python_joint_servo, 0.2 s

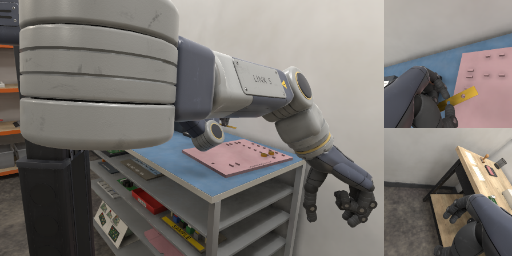R joints 65 97 -94 113 64 -60 58, 493 -241 175, 1 0 -100, 100 0 1, 49, tips 15 14 125, 24 79 126, 6 78 125, -10 40 66, -21 40 60. L joints 16 48 51 92 -36 -84 -4, 389 601 118, 3 -3 -100, -31 -95 2, 4, tips 18 -33 107, 19 -58 107, 6 -45 63, -10 -43 56, -22 -42 51. Torso joints 619. Base. Camera 251 -658 428, -2 97 -25, 100 3 4
right.servo_j([1.132, 1.700, -1.645, 1.970, 1.116, -1.048, 1.007])
right.gripper.move(0.049)
right.move_thumb(0.015, 0.014, 0.125)
right.move_index(0.024, 0.079, 0.126)
right.move_middle(0.006, 0.078, 0.125)
right.move_ring(-0.010, 0.040, 0.066)
right.move_little(-0.021, 0.040, 0.060)
left.servo_j([0.271, 0.831, 0.882, 1.599, -0.621, -1.459, -0.064])
left.gripper.move(0.004)
left.move_thumb(0.018, -0.033, 0.107)
left.move_index(0.019, -0.058, 0.107)
left.move_middle(0.006, -0.045, 0.063)
left.move_ring(-0.010, -0.043, 0.056)
left.move_little(-0.022, -0.042, 0.051)
torso.move(0.619)
base.move(0.000, 0.000, 0.000)

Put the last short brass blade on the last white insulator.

right.move_thumb(0.015, 0.014, 0.124)
right.move_little(-0.022, 0.040, 0.059)
left.servo_j([0.443, 0.884, 0.886, 1.550, -0.466, -1.492, -0.339])
left.gripper.move(0.000)
left.move_thumb(0.019, -0.044, 0.101)
left.move_index(0.020, -0.049, 0.103)
